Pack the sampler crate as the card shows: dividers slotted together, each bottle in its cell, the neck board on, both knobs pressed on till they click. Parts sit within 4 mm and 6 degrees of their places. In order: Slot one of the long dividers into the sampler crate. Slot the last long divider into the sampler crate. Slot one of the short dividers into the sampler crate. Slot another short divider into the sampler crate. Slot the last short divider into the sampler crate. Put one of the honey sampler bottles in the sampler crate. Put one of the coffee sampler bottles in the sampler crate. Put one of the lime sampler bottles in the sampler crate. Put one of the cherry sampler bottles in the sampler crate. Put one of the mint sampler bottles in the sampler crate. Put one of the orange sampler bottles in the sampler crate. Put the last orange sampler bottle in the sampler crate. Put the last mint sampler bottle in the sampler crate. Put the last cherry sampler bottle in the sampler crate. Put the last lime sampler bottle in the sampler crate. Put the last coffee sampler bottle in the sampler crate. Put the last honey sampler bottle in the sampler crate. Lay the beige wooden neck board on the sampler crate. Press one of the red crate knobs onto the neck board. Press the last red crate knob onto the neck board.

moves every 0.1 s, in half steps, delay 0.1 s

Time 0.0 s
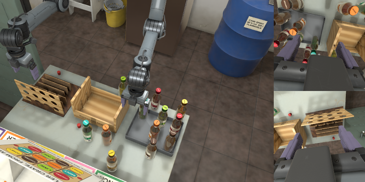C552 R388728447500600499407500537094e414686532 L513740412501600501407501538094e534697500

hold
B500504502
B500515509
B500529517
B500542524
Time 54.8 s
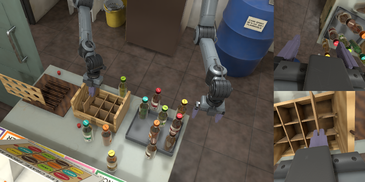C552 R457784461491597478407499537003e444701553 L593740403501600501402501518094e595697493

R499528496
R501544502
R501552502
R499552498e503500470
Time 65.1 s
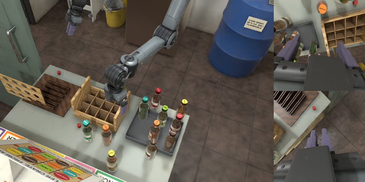C552 R418750545465591478447500585015e466697640 L492740416501600500432501573094e547696487

L548508515494478501460
L566516521493468500460
L572518523490464500460
L576518525490464500469
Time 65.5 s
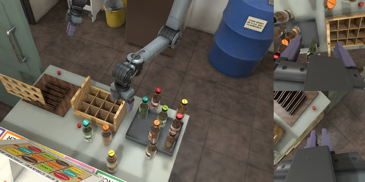C552 R418750545465591479447500585015e466697640 L501742419501600497422503562077e555700492

L577518526492464501500
L578516525492464501500
L580518526490464500500
L580518526490464500500
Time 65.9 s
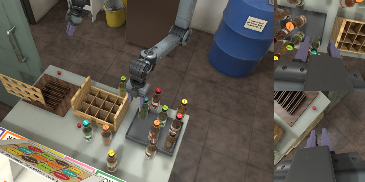C552 R418750545465591479447500585015e466697640 L520746425502599489406506534046e574705505

L578518525490464500500
L578520525490464500500
L580520523490464500500
L580520523492462501500
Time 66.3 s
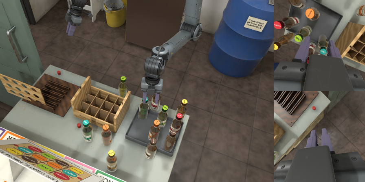C552 R418750545465591479447500585015e466697639 L538750431506598482400507506046e588704515

L578520525492462501500
L579518527491464499500
L579518527491464499500
L580518526490464500500
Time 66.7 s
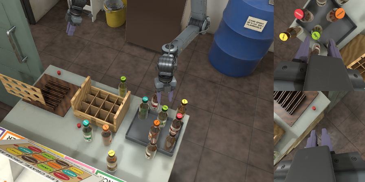C552 R418750545465591479447500585015e466697640 L553754436510597479402506481046e596702523

L579518527490464500500
L580518526490464500500
L577518523490466500500
L565516522493470500500
